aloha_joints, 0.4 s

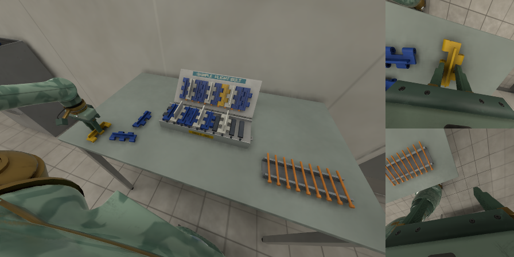R joints 124 85 -94 109 154 -140 80, 383 -457 1100, 1 0 -100, 0 -100 0, 110. L joints 70 100 -86 90 117 -78 21, 311 627 878, 1 -1 -100, -16 99 -1, 28. Torso joints 306. Base. Head 26 49. Camera 149 34 1340, 59 29 -75, 44 -90 0
[1.226, 1.737, -1.495, 1.578, 2.047, -1.365, 0.368, 0.25, 2.167, 1.478, -1.646, 1.903, 2.680, -2.446, 1.396, 1.00, 0.306, 0.000, 0.000, 0.000, 0.451, 0.848]

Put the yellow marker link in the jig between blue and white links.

[1.227, 1.737, -1.492, 1.578, 2.049, -1.370, 0.369, 0.02, 2.167, 1.479, -1.646, 1.903, 2.680, -2.446, 1.395, 1.00, 0.306, 0.000, 0.000, 0.000, 0.451, 0.848]
